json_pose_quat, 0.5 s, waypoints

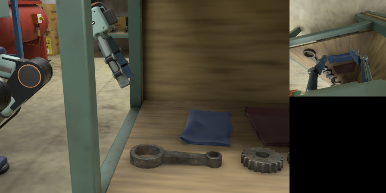R 528 -78 419, 46 2 -89, -6 100 0, 90. Camera 676 -875 601, -12 95 -28, 99 12 -1
{"arm": {"position": [0.528, -0.078, 0.419], "rotation": [0.239, -0.030, 0.971, 0.005], "gripper": 0.090}}

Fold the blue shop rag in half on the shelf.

{"done": true}
